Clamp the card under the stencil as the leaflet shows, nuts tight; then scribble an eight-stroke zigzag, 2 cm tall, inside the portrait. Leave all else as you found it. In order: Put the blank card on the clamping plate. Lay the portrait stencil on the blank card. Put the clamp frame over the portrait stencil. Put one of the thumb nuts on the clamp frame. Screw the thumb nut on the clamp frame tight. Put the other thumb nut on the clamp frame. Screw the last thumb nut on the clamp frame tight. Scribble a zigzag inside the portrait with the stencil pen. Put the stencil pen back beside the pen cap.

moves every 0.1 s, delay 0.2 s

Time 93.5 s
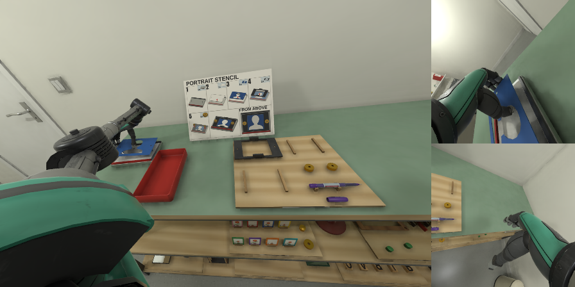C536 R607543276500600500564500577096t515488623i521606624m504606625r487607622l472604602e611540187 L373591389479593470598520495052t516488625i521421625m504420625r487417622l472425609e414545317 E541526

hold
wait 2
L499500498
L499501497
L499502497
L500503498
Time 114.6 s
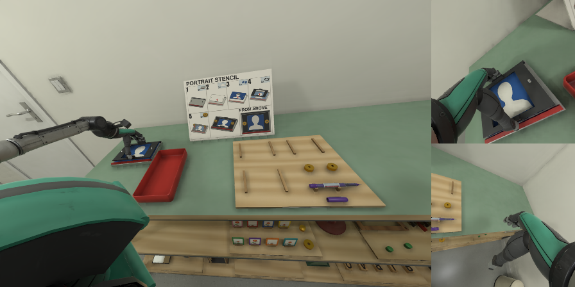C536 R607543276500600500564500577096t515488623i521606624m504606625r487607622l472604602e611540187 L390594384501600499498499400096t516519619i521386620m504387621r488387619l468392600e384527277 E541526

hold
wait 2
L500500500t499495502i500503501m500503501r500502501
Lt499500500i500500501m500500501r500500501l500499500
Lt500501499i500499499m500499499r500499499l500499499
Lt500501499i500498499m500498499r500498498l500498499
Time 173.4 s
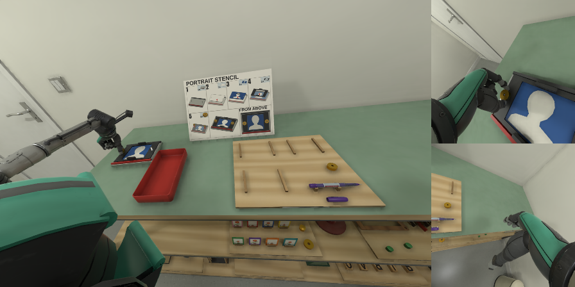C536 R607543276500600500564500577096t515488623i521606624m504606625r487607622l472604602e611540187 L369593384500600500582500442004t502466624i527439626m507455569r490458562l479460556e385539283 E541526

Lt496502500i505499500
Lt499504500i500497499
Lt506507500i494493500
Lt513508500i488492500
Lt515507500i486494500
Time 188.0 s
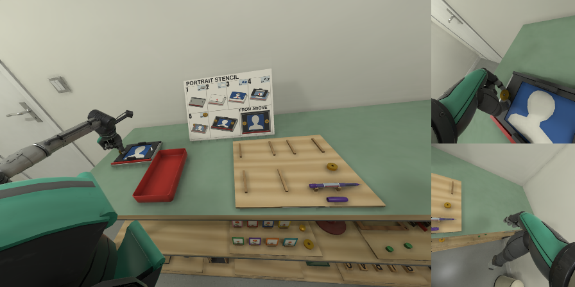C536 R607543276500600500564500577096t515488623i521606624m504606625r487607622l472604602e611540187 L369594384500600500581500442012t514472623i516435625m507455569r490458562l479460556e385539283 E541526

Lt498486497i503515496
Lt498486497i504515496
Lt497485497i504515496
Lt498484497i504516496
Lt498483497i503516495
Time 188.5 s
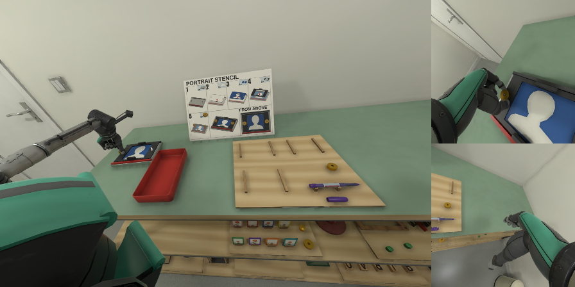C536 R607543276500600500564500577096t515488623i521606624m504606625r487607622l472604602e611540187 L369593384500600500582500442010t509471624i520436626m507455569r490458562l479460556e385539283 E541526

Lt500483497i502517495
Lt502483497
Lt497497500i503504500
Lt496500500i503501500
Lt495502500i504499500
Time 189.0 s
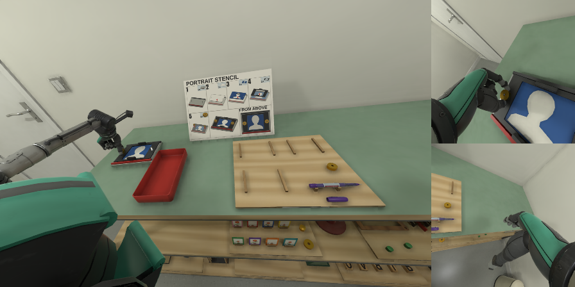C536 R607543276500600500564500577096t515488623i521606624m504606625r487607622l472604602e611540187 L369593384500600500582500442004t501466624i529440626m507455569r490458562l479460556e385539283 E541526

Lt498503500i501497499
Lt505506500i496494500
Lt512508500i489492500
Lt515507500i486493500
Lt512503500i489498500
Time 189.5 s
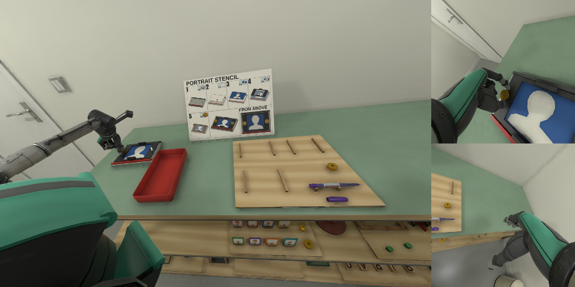C536 R607543276500600500564500577096t515488623i521606624m504606625r487607622l472604602e611540187 L369593384500600500582500442012t503472624i526435626m507455569r490458562l479460556e385539283 E541526

Lt507495499i495506499
Lt503487497i499513497
Lt501484497i501516497
Lt498486497i502515496
hold
Lt497486496i504515495
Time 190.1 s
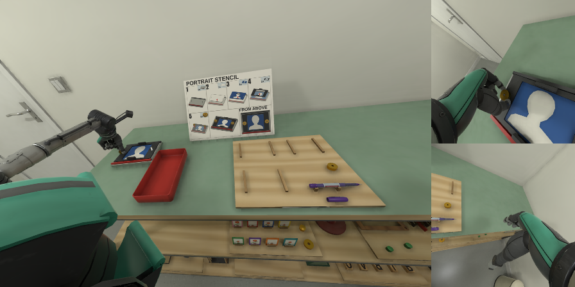C536 R607543276500600500564500577096t515488623i521606624m504606625r487607622l472604602e611540187 L369593384500600500581500442011t514472624i515435626m507455569r490458562l479460556e386539283 E541526

Lt497485496i505515495
Lt497484497
Lt498483497i504516496
Lt499483497i502516496
Lt501483497i501516496
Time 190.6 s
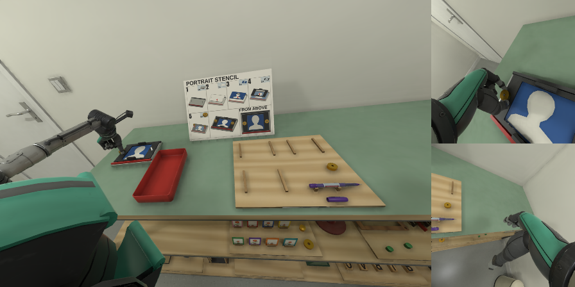C536 R607543276500600500564500577096t515488623i521606624m504606625r487607622l472604602e611540187 L369593384500600500582500442009t508470624i522437626m507455569r490458562l479460556e386539283 E541526

Lt503483497i498516495
Lt496498500i502502499
Lt495501500i504499500
Lt497503500i503497500
Lt502506500i498495500
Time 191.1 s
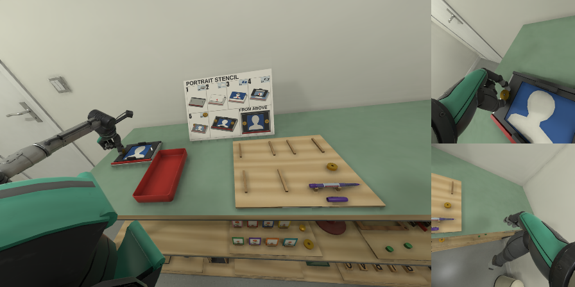C536 R607543276500600500564500577096t515488623i521606624m504606625r487607622l472604602e611540187 L369593384500600500582500442003t500466624i529441626m507455569r490458562l479460556e385539283 E541526

Lt509508500i491492500
Lt514508500i486493500
Lt513504500i487496500
Lt509498499i493503499
Lt504490498i498511498
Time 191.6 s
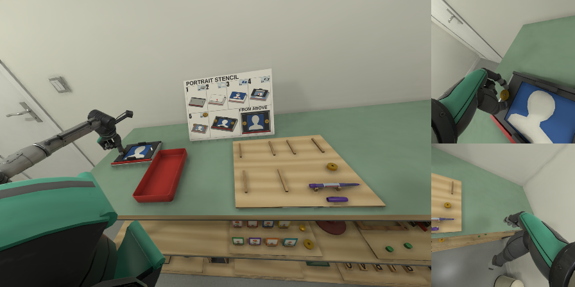C536 R607543276500600500564500577096t515488623i521606624m504606625r487607622l472604602e611540187 L369593384500600500582500442016t509475624i520432626m507455569r490458562l479460556e385539283 E541526

Lt502485497i501515497
Lt499486497i502515496
Lt498486497
Lt498486497i503515496
Lt498486497i504515496
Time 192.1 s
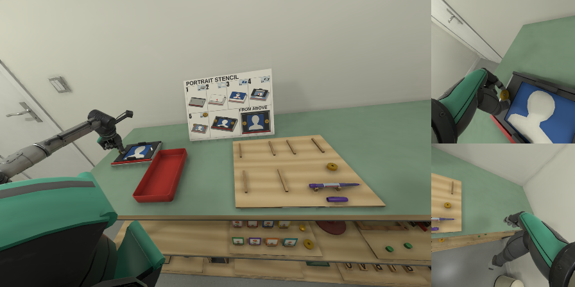C536 R607543276500600500564500577096t515488623i521606624m504606625r487607622l472604602e611540187 L369593384500600500581500442011t513471624i516435626m507455569r490458562l479460556e386539283 E541526

Lt497485497i504515496
Lt497484497i504516496
Lt498483497i503516495
Lt500483497i502517495
Lt502483497
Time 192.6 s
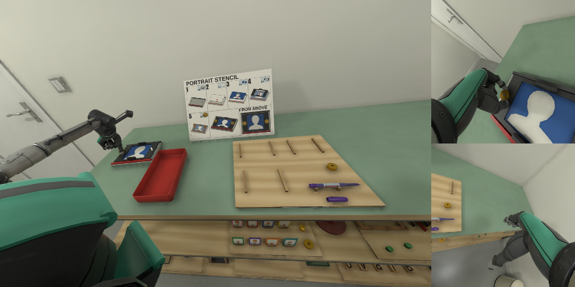C536 R607543276500600500564500577096t515488623i521606624m504606625r487607622l472604602e611540187 L369593384500600500582500442007t505469624i525438626m507455569r490458562l479460556e385539283 E541526

Lt497497500i503503500
Lt496500500i504500500
Lt496502500i504499500
Lt499504500i500497500
Lt506507500i494493500
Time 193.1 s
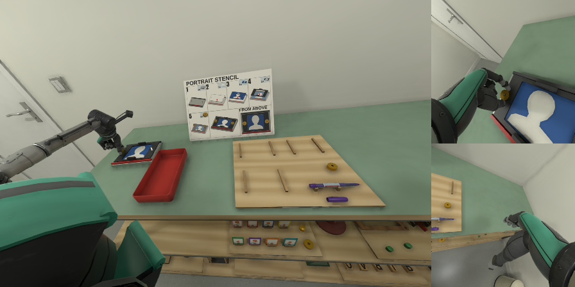C536 R607543276500600500564500577096t515488623i521606624m504606625r487607622l472604602e611540187 L369593384500600500582500442005t498467624i531440626m507455569r490458562l479460556e385539283 E541526

Lt513508500i488492500
Lt515507500i486494500
Lt510501499i490500499
Lt506493498i496508498
Lt502486497i500514497
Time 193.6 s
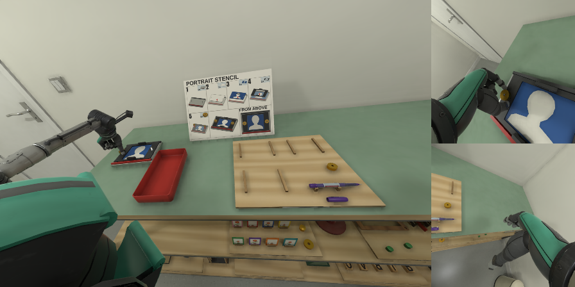C536 R607543276500600500564500577096t515488623i521606624m504606625r487607622l472604602e611540187 L369593384500600500582500442016t514475624i516433626m507455569r490458562l479460556e385539283 E541526

Lt502485497i502515497
Lt498487497
Lt498487497i503514496
Lt497486497i503515496
Li504515496
Lt498485497
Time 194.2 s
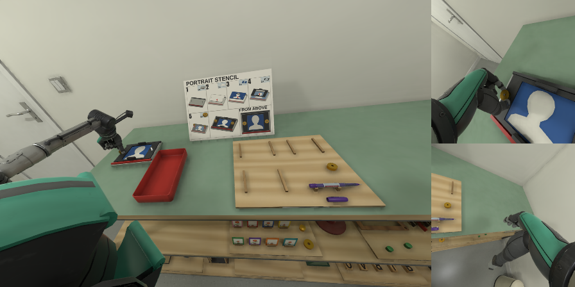C536 R607543276500600500564500577096t515488623i521606624m504606625r487607622l472604602e611540187 L369593384500600500582500442011t512471624i517436626m507455569r490458562l479460556e385539283 E541526

Lt498484496i503516495
Lt499484497i502516495
Lt500484497
hold
Lt504491499i500509497
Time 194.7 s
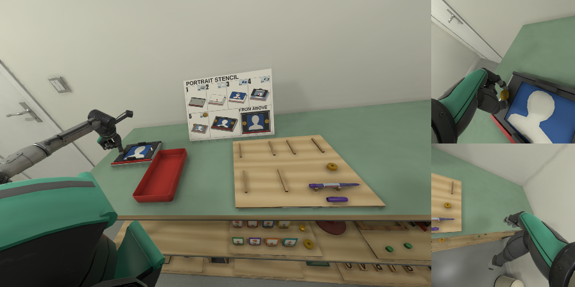C536 R607543276500600500564500577096t515488623i521606624m504606625r487607622l472604602e611540187 L369593384500600500582500442007t505469624i524438626m507455569r490458562l479460556e385539283 E541526

Lt499499500i502502499
Lt497503500i504498500
Lt498504500i501496500
Lt503506500i496495500
Lt509506500i491495500
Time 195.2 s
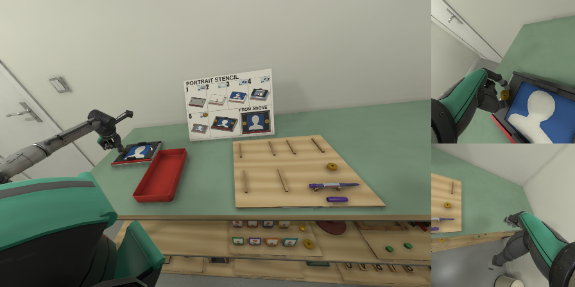C536 R607543276500600500564500577096t515488623i521606624m504606625r487607622l472604602e611540187 L369594384500600500582500442010t502471624i528436626m507455569r490458562l479460556e385539283 E541526

Lt512505500i489496500
Lt499499500i501500500
Lt502500500i498499500m500501503r500501501l500500501
Lt504500500i497499500m499501504r499500502l500500502
Lm499501504
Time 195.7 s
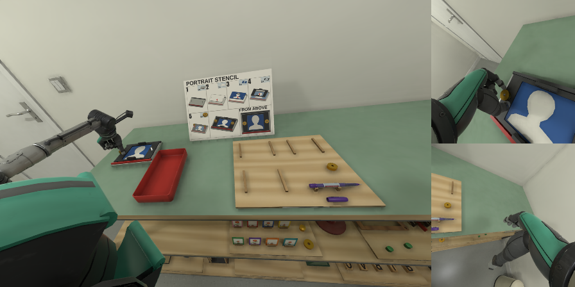C536 R607543276500600500564500577096t515488623i521606624m504606625r487607622l472604602e611540187 L369593384500600500582500442016t509475624i520432626m507456571r490458562l478460556e385539283 E541526

L499500500500504500500t504501500r500500502l500500502
L499501500500511500500
L499501500500512500500m500500501
L499500500501507500500r500501501l500501501
Lr500501501l501501501
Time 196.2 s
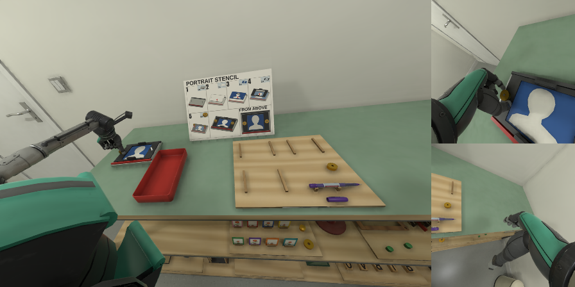C536 R607543276500600500564500577096t515488623i521606624m504606625r487607622l472604602e611540187 L369594384500600500575500433017t515476624i516431626m506456574r490459565l478460558e385539281 E541526

Lr500501501l501501501
hold
Lt500497500i499504500
Lt500495500i499506500
Li500507500
Lt500501500i500507500
Lt500498499i500504499
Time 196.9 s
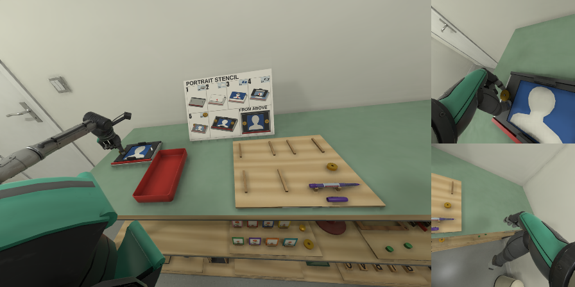C536 R607543276500600500564500577096t515488623i521606624m504606625r487607622l472604602e611540187 L369594384500600501574500432014t515474625i515434626m506456574r490460566l479461560e385539281 E541526

L500500500t501492498i502509497m500500498r500500499l500500499
Lt501490498i502509497m500500497r500500497l500500498
Lt500490499i501508498l500500497
Lt501490498i501509497m500500497r500500497
Lt501489498i501511497m500500497r500500497l500500498
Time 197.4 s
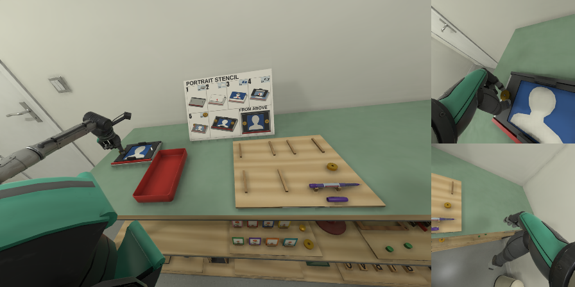C536 R607543276500600500564500577096t515488623i521606624m504606625r487607622l472604602e611540187 L369594384500600501574501432009t515472624i516439625m506456572r490460564l479461558e385539281 E541526

Lt501488497i502513496m500500497l500499498
Lt501486496i502514495m500500497r500499498
L500500500500503500500t502485496i503516495m500500497r500499498l500499498
L500500500500508500500t502483495i503517494
L500500500500513500500t502482495i503518494m500500498r499499498
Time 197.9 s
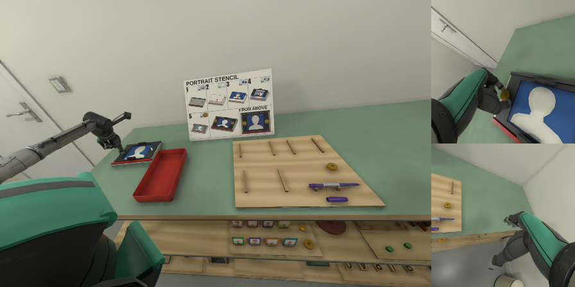C536 R607543276500600500564500577096t515488623i521606624m504606625r487607622l472604602e611540187 L369594384500600501573501431011t515473625i515438626m506456568r490459560l478460555e384539281 E541526

L500500500500514500500t502481494i503519493l500500499
L500500500500514500500t501480494i503520493
L500500499500514500500t502479493i504521492m500500499r500499499
L500500499500514500500t502478493i504522491l501499499
L500501499500514500500t502477493i504524491m500500499
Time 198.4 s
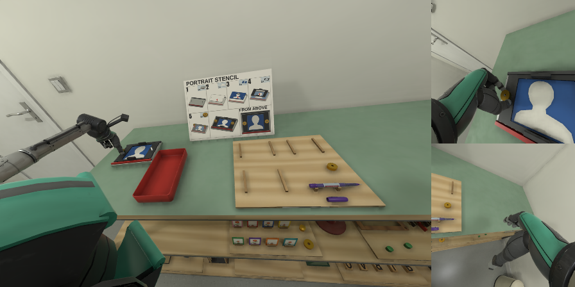C536 R607543276500600500564500577096t515488623i521606624m504606625r487607622l472604602e611540187 L369594384500600500555500416011t515472625i515437626m506456566r490458558l478460553e383539278 E541526

L500501500500514500500t502476492i504525490e499506496
L500500500500514500500t502475491i505526489
L501500500500514499500t502477491i501524489
L501500500500514500500t508477492i495523489
L498500499500513500500t510474491
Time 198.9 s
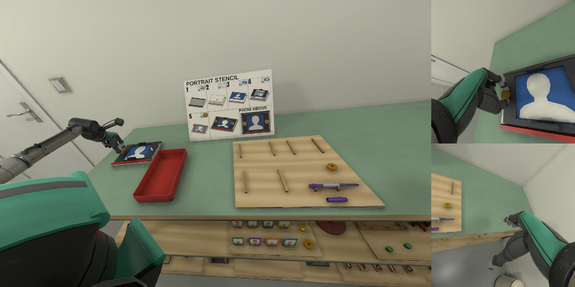C536 R607543276500600500564500577096t515488623i521606624m504606625r487607622l472604602e611540187 L369594384500600500535500406004t510468623i521442625m506456565r490457558l479458552e383541276 E541526

L498500499500513500500t506473490i504526488
L499500499500514500500t504472489i504527487r500500499
L499500499500514500500t502471488i505529486m500500499
L500500499500514500500t501469487i506530485l500500499
L500500499500514500500i505532484
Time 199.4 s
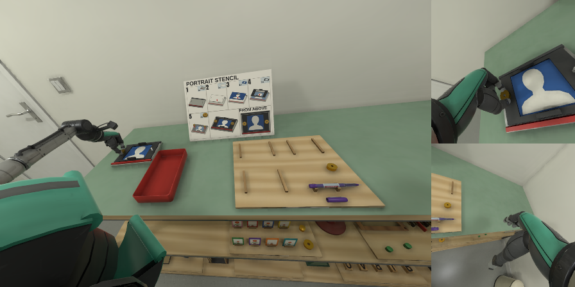C536 R608543276500600500564500577096t515488623i521606624m504606625r487607622l472604602e611540187 L369594384500600501511501401007t515470624i516440625m506456565r490457558l479458552e383543276 E541526

L499500499500514500500t502467486i505533483m500499499
L499500499500514500500
L499500499500511500500t503466485i506534482r500499499
hold
Lt507466485i506534482m500500499
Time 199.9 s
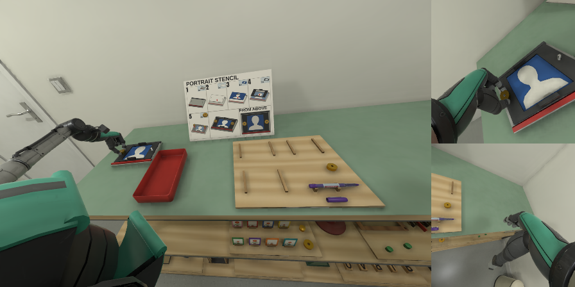C536 R607543276500600500564500577096t515488623i521606624m504606625r487607622l472604602e611540187 L369594384500600501486501401006t512468624i517441625m506455563r490457557l479458551e384545279 E541526

hold
hold
Lt506473490i505527488
Lt502490498i502510497
Lt499500500i501500500
Lt499500500i501500500
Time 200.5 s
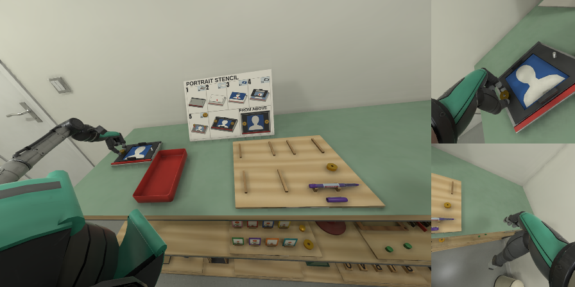C536 R608543276500600500564500577096t515488623i521606624m504606625r487607622l472604602e611540187 L369594384500600501484501401008t513470624i515439626m506455563r490457556l479458551e384545279 E541526

Lt499501499i499500499
Li499500499
Lt500504499i499497499m500500502r500501501l500501501
Lt502509500i500490500m500501506r500502505l500501504
Li500490500r500503507
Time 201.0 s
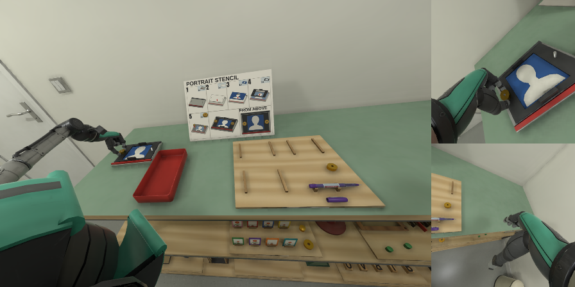C536 R607543276500600500564500577096t515488623i521606624m504606625r487607622l472604602e611540187 L369594384500600501485501401012t512473624i515436625m506455563r490457556l479459551e384545279 E541526

Li500493500m500500506r500502507l500501505
Lt502501500m500500506r500501505l500501504
Ll501501504
Lm500501504
Lr500500501
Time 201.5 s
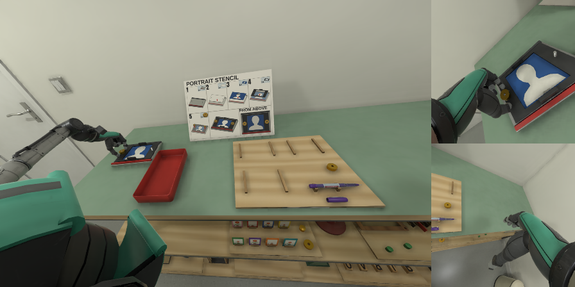C536 R608543276500600500564500577096t515488623i521606624m504606625r487607622l472604602e611540187 L369594384500600501485501401024t515480624i515426625m507456572r490460565l478461558e384545279 E541526

hold
hold
L500499500500494500500
L500499500500487500500
L500499500500483500500
L499499500500482500500e498496494
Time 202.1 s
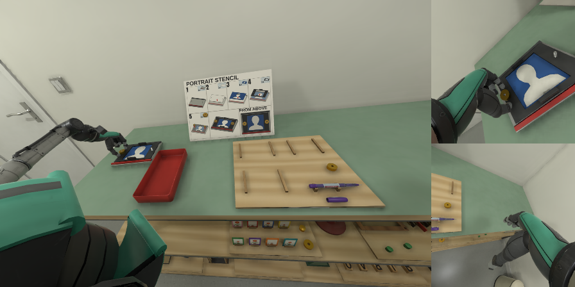C536 R607543276500600500564500577096t515488623i521606624m504606625r487607622l472604602e611540187 L369594384500600501493501400024t515480624i515426625m507457574r490460566l479461560e384544278 E541526

L499500500500482500500
L500500500500482500500
L500499500500482500500
L500499500500482500500
L500500500500482500500
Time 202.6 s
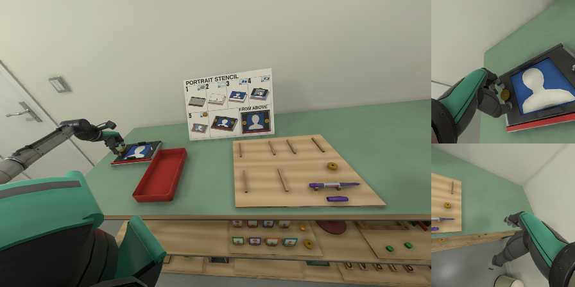C536 R607542276500600500564500577096t515488623i521606624m504606625r487607622l472604602e611540187 L369593384500600501524501403024t515480624i515426625m507457574r490460566l479461560e383541275 E541526

L500500500500482500500
L500500500499482500500
L500499500500482500500
L500500500500482500500
L499500500500483500500e502501506
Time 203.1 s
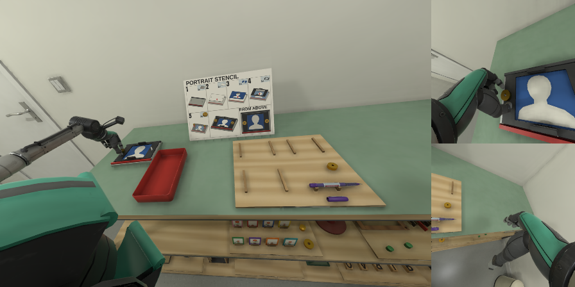C536 R607542276500600500564500577096t515488623i521606624m504606625r487607622l472604602e611540187 L369593384500600500553500415024t515480624i515426625m507457574r490460566l479461560e383538277 E541526

L500500500499489500500
hold
hold
hold
hold
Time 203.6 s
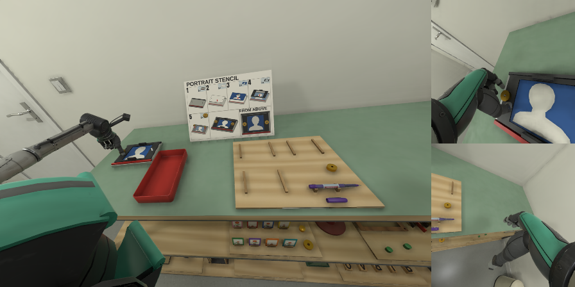C536 R608543276500600500564500577096t515488623i521606624m504606625r487607622l472604602e611541187 L369594384500600500566500425024t515480624i515426625m507457574r490460566l479461560e384539280 E541526

hold
L501500499
hold
hold
hold
Lt500496500i500505500
